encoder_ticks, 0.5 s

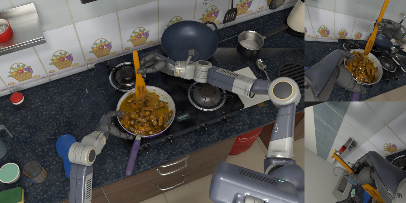R joints 26 109 -116 66 -125 -31 -29, 651 36 422, -12 99 1, 99 12 1, 0, tips 16 38 124, 21 54 126, 4 51 126, -12 49 120, -27 49 109. L joints 58 63 -53 104 82 -73 51, 512 151 305, -1 -77 -64, -100 -2 4, 93, tips 15 7 124, 24 -101 125, 6 -101 125, -10 -40 66, -21 -39 59. Torso joints 601. Base. Camera -46 237 1351, 50 -18 -85, -37 -93 -2
2345,3292,728,2800,624,1690,1715,0,16,38,124,21,54,126,4,51,126,-12,49,120,-27,49,109,2711,2768,1444,3230,2982,1219,2633,93,15,7,124,24,-101,125,6,-101,125,-10,-40,66,-21,-39,59,601,0,0,2048

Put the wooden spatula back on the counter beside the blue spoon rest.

2359,3289,775,2823,598,1752,1693,0,10,63,112,20,38,119,4,45,123,-11,43,117,-27,49,109,2632,2709,1502,3103,3050,1331,2643,94,14,7,123,24,-101,125,6,-101,125,-10,-40,66,-21,-39,59,601,0,0,2048
